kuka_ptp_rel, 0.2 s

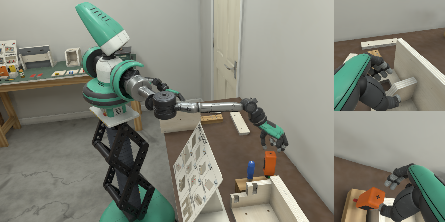R joints 107 99 -107 64 -107 53 -157, 327 -802 262, -2 -3 -100, 61 -79 1, 38, tips 15 20 124, 23 73 126, 7 74 125, -10 40 66, -22 39 60. L joints 39 43 -65 104 80 -31 15, 399 -33 138, -28 -59 -75, -82 55 -13, 47, tips 15 -16 124, 21 -78 126, 4 -78 125, -13 -78 121, -27 -80 109. Torso joints 398. Base. Camera -518 -1338 971, 47 74 -48, 82 -57 -8

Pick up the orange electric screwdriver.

R: PTP_REL {A1 -0.83, A2 -0.06, A3 -1.14, A4 -0.43, A5 1.72, A6 -1.93, A7 -0.53}
R: GRIP(63.9)
R: SET_thumb({thumb_x -0.5, thumb_y -10.7, thumb_z 0.0})
R: SET_index({index_x 0.0, index_y 11.1, index_z 0.0})
R: SET_middle({middle_x 0.0, middle_y 11.1, middle_z 0.0})
L: GRIP(47.7)
